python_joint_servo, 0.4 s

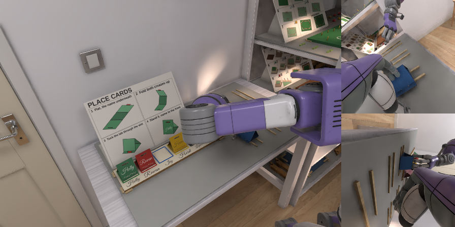R joints 95 48 -101 117 50 -9 -60, 462 18 870, 75 44 -50, -53 85 -5, 0, tips 22 44 80, 17 46 124, 6 44 74, -10 40 66. L joints 97 96 -97 127 110 -34 -53, 336 269 866, 4 -8 -100, -45 89 -8, 70, tips 15 -4 124, 21 -89 126, 4 -89 126, -13 -90 122. Torso joints 411. Base. Camera -381 595 1531, 81 -4 -58, -11 -99 -9
right.servo_j([1.657, 0.843, -1.755, 2.044, 0.874, -0.150, -1.039])
right.gripper.move(0.000)
right.move_thumb(0.022, 0.044, 0.080)
right.move_index(0.017, 0.046, 0.124)
right.move_middle(0.006, 0.044, 0.074)
right.move_ring(-0.010, 0.040, 0.066)
left.servo_j([1.691, 1.683, -1.694, 2.220, 1.919, -0.594, -0.931])
left.gripper.move(0.070)
left.move_thumb(0.015, -0.004, 0.124)
left.move_index(0.021, -0.089, 0.126)
left.move_middle(0.004, -0.089, 0.126)
left.move_ring(-0.013, -0.090, 0.122)
torso.move(0.411)
base.move(0.000, 0.000, 0.000)

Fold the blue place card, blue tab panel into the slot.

right.move_thumb(0.022, 0.044, 0.081)
right.move_index(0.017, 0.048, 0.125)
right.move_middle(0.006, 0.044, 0.075)
left.servo_j([1.703, 1.638, -1.639, 2.261, 1.759, -0.657, -0.709])
